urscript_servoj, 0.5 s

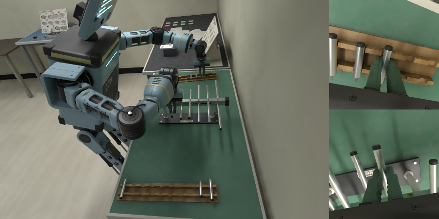R joints 93 31 -80 108 81 -97 -14, 432 -112 130, 0 0 -100, -100 0 0, 10. L joints 96 45 -97 58 91 -73 -70, 584 426 27, 2 0 -100, 99 10 2, 11. Torso joints 479. Base. Camera 581 -953 808, -17 77 -61, 98 12 -12
servoj([1.6289, 0.5485, -1.3923, 1.8909, 1.4084, -1.6847, -0.2516]) # right
rq_move(231) # right
servoj([1.6742, 0.7866, -1.6924, 1.0192, 1.5878, -1.2671, -1.2283]) # left
rq_move(231) # left
set_torso([0.479])
set_base([0.000, 0.000, 0.0000])

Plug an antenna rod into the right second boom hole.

servoj([1.6309, 0.5016, -1.3944, 1.8676, 1.4040, -1.6895, -0.2287]) # right
rq_move(254) # right
servoj([1.6726, 0.7845, -1.6921, 1.0136, 1.5902, -1.2698, -1.2328]) # left
rq_move(255) # left
set_base([0.000, 0.000, 0.0001])
